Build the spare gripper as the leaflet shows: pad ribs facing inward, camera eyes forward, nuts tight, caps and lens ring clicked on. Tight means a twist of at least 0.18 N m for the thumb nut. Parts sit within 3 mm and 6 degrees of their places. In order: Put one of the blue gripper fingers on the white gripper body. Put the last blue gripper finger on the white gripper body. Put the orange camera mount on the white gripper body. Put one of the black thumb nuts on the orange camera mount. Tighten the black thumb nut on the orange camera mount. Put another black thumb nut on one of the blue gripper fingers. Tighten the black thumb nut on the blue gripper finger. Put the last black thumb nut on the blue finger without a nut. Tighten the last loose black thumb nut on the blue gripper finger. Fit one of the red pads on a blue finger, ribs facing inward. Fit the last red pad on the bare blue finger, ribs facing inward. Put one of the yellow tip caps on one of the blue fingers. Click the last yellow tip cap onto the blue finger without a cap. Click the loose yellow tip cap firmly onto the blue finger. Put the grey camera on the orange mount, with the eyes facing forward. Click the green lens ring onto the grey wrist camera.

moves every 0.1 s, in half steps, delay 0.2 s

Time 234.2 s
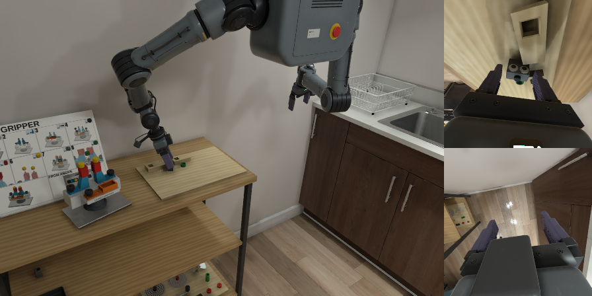C528 R606653670503595531582480554094e613606564 L453683560532594507482499598064e434567503

L500500500500500500460
L500500500500500500460
hold
L500500500500500500460
L500500500500500500460
L500500500500500500490
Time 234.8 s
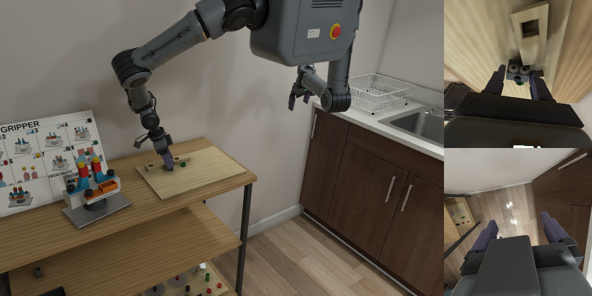C528 R606653670502595531582480554094e613606564 L453683560532594507482499598043e434567503

L500500500500500500490
L500500500500500500490
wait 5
L500494500
L500486498500498500500
L496474492498492500500
L489466480496484502500
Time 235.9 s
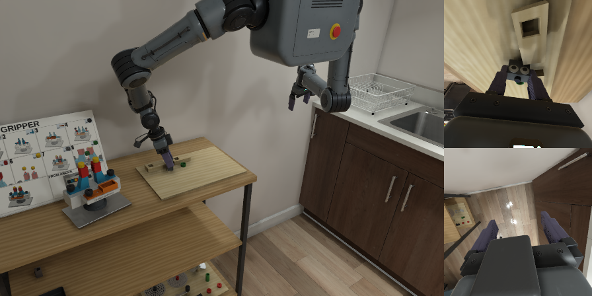C528 R606652670502595531582480554094e613606564 L453681560532594508481499598043e434566502

L477460463494468506500
L466460447490452508500
L453464432490440510500
L447468422490430510500
